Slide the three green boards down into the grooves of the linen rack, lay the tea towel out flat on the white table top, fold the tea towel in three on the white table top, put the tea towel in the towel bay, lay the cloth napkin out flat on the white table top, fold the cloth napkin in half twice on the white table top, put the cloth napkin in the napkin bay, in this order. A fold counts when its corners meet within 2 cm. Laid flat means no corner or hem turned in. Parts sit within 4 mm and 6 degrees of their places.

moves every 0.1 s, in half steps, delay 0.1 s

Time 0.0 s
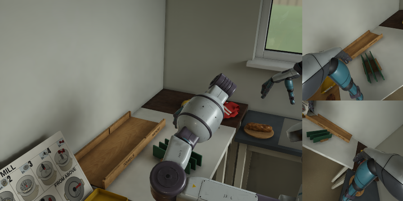C524 R662666645500600500415500552119t521487652i530630654m506630655e753702628 L547673575500600500585500448119t521514652i530370654m506370654e515669474

hold
R490500495502496500500t500503501i500497501m500496500 L501500492e497490486
R475502490504492498500t500507501i500493501m500493500 L503500480e494474468
R451502479506484498500t500510501i500490501m500490500 L505500460e492456443
R428504469510476497500t500510500i500490500m500490500 L506502438e491442419
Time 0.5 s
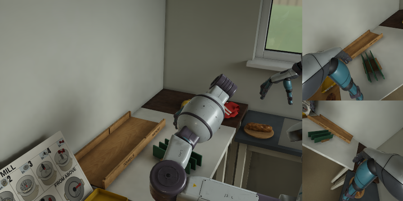C524 R657667644501600502412499548108t521494653i530621655m506623654e752699629 L548673571500600500585500447119t521514652i530370654m506370654e514664468

R412508462512470497500t500510500i500491500m500489500 L507502424e493438401
R405512458514468497500t500510500i500490500m500489500 L510502416e499436396
R405514458514466497500t500511500i500490500m500489500 L510500416e505436392
R409520458514466497500t500511500i500490500m500490500 L512506415e507450394
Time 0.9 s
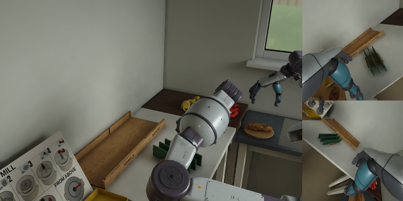C524 R641668637502599511405499530085t521505653i530610655m506610654e749691632 L550673557499600500585501448119t521514652i530370654m506370654e514654453

R410522462514466499500t500511500i500490500m500490500 L510504416
R414522462514464499500t500510500i500490500m500489500 L510502416e504494418
R420526463512464499500t500510500i500489500m500489500 L508504416
R426524463512466501500t500509500i500489500m500489500 L510502416
